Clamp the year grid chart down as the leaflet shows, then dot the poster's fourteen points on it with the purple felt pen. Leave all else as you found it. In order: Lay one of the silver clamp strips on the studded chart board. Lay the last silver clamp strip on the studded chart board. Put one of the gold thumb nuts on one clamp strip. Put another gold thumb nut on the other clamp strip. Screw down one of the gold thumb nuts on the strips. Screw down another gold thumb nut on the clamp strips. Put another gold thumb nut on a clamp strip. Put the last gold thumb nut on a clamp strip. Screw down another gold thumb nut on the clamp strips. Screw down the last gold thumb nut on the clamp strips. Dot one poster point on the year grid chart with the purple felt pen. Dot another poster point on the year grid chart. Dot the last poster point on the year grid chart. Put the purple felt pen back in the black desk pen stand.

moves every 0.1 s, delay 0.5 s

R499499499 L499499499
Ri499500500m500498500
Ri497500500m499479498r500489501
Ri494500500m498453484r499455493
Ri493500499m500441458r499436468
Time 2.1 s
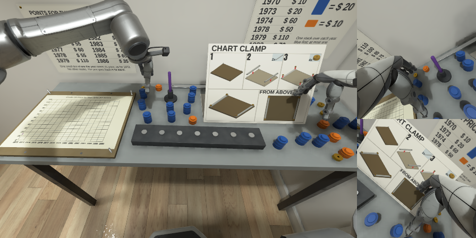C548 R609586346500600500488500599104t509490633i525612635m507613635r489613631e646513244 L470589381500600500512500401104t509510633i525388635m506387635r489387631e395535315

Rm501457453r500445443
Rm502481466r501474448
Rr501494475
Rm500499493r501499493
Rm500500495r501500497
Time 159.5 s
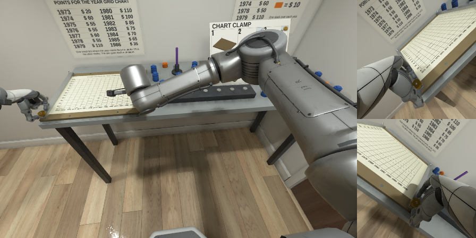C548 R459617374500600500483500598020t515525622i517576623m507546578r489543569e551545341 L357616362500600500491500400019t516475622i517424623m507454578r489456569e350532254

R500500499
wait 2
R501499499
hold
R501495499 L501495499
R501488499 L501487499
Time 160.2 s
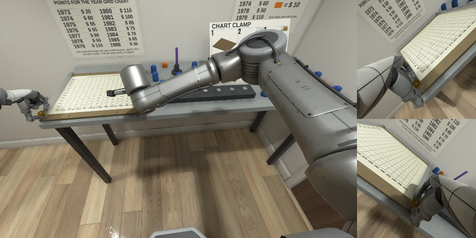C548 R459617374500600500483500598020t516526622i517576624m507547580r489543572e551545341 L357616362500600500491500400020t516474622i517424623m507453580r489456571e350532254

R500477499500499500500t500499500i500501500 L502475501t500501500i500499500
R497466500500496500500 L505462504500499500500e503487501
R491464501500491500500 L510457512500497500500e505486508
R486473501500486500500t500499500 L517459523500494500500
R483482502500484500500 L523463531500492500500
R482486502500483501500e492494499 L525465534499491501500
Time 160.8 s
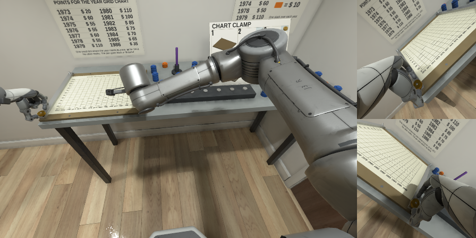C548 R459615374500600500483500598020t516526622i517576624m507547580r489543572e551544341 L357614361500600500491500400020t516474622i517424623m507453580r489456571e350531253

R481486502500482501500e494492498 L524464534500491501500
R482486501500482501500e491496499 L524464533500492500500
R482486501500483501500e491497499 L524465532500492500500
R482486502500483501500 L525464533501491501500
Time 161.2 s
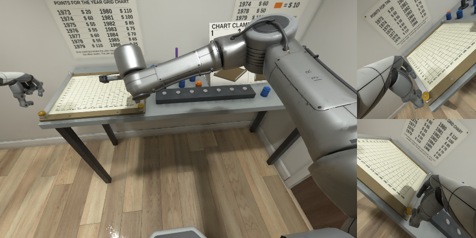C548 R455602375500600500471500596021t516525622i517577624m507547580r489543572e551537341 L361598367500600500496500400021t515475622i517423623m507453580r489456571e351526256

R483487502500483501500 L525465534501491501500
R483487501500483501500 L525464534501492501500
R486489501500486500500 L524465533500492501500e533488538
R490492500501491500500 L524465532500492501500
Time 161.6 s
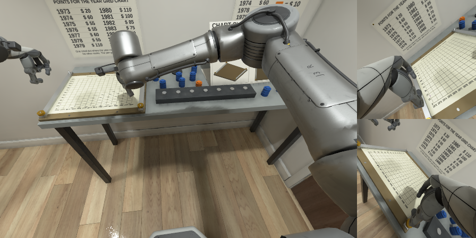C548 R446596376500600500447500585021t515525622i517577624m507547580r489543572e549533340 L370583382500600499509499400021t515475622i517423623m507453580r489456571e357523269

R495495499501495501500 L524465532501492501500
R499497499 L524465532501492501500
L520471527501493501500
L514480518501495501500
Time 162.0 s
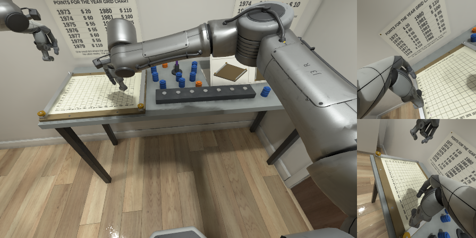C548 R438591377500600500427500569021t515525622i517577624m507547580r489543572e544531339 L380569397500600500521500402021t515475622i517423623m507453580r489456571e366519284

R501499499500500500500 L508488509501497501500
hold
hold
hold
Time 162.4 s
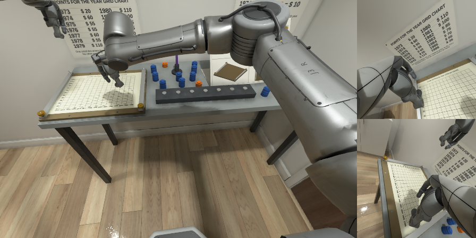C548 R435589377500600500421500562021t515525622i517577624m507547580r489543572e542530338 L390554411500600499533499406021t515475622i517423623m507453580r489456571e382514299

L501499499
hold
hold
B502499495
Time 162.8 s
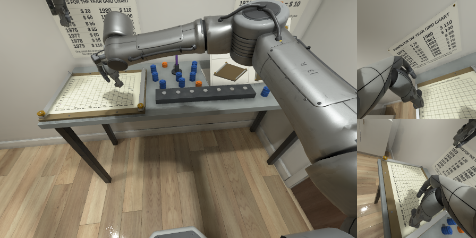C548 R435589377500600500421500562021t515525622i517577624m507547580r489543572e542530338 L393549416500600500538500407021t515475622i517423623m507453580r489456571e390513304

B505498487
B509496478
B513494468
B517492459
B520491451
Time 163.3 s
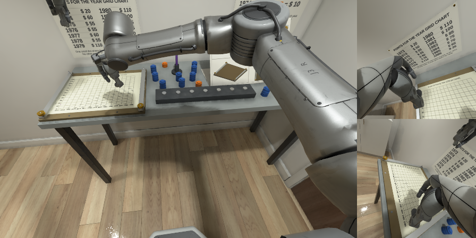C548 R435589377500600500421500562021t515525622i517577624m507547580r489543572e542530338 L393549416499600500538500407021t515475622i517423623m507453580r489456571e390513304

B523489443
B525488436
B527487431
B530485426
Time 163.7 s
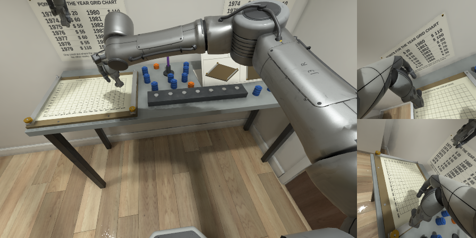C548 R435589377500600500421500562021t515525622i517577624m507547580r489543572e543531339 L394549417500600500538500407021t515475622i517423623m507453580r489456571e391513305

B532484422
B532484419
B532483417
B533483417
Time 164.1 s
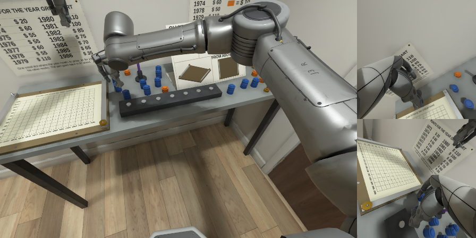C548 R435589377500600500421500562021t515525622i517577624m507547580r489543572e543531338 L393549417500600500538500407021t515475622i517423623m507453580r489456571e391513305

B533484418
B532484419
B530484423
B529485427
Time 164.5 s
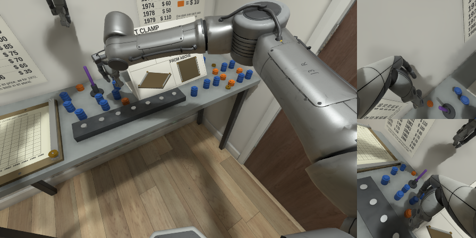C548 R435589377500600500421500562021t515525622i517577624m507547580r489543572e542530338 L394549416500600500538500407021t515475622i517423623m507453580r489456571e391513304

B527487432
B524488438
B521490446
B519491454
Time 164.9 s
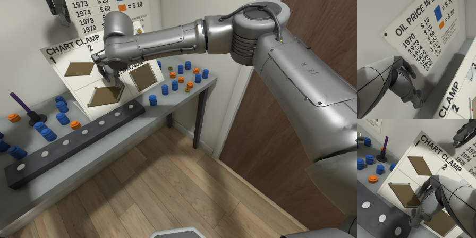C548 R435589377500600500421500562021t515525622i517577624m507547580r489543572e542530338 L393549416500600500538500407021t515475622i517423623m507453580r489456571e390513304

B516493461
B512495470
B508497480
B504498490
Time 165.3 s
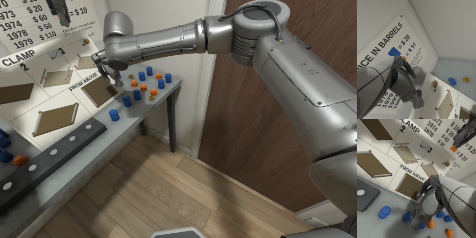C548 R435589377500600500421500562021t515525622i517577624m507547580r489543572e542530338 L393549416499600500538500407021t515475622i517423623m507453580r489456571e390513304

hold
hold
hold
hold
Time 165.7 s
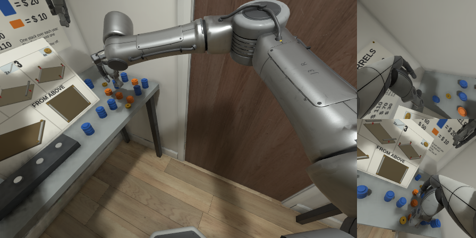C548 R435589377500600500421500562021t515524622i517577624m507547580r489543572e541530338 L393549416499600500538500407021t515475622i517423623m507453580r489456571e389513304

hold
hold
hold
R502505498 L502507498
